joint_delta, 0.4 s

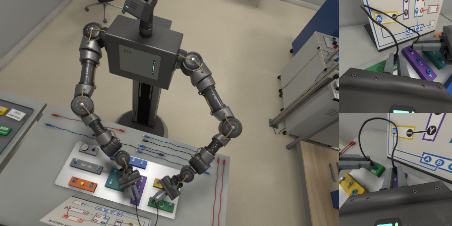R joints 69 -7 -104 54 -7 -23 -89, 694 176 892, 66 56 -50, 65 -76 -1, 12. L joints 65 51 -96 84 -5 1 -105, 679 277 897, 66 -55 -51, -64 -77 1, 11. Torso joints 780. Base. Camera 885 224 1986, -56 0 -83, -24 96 16

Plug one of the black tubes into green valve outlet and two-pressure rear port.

R496497499491501505499488 L493495500489505505497489
